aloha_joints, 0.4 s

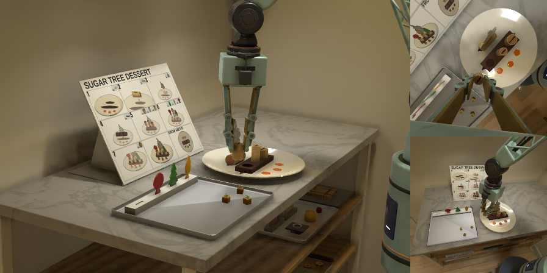R joints -12 21 125 1 33 91, 594 120 109, 0 1 -100, -99 -16 -1, 29. Torso joints 19. Base. Camera 583 1933 608, 6 -96 -26, -100 -7 4
[-0.203, 0.373, 2.187, 0.023, 0.576, 1.593, 0.16, 0.019, 0.000, 0.000, 0.000]

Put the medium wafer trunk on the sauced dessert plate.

[-0.129, 0.352, 2.261, -0.014, 0.528, 1.662, 0.15, 0.019, 0.000, 0.000, 0.000]
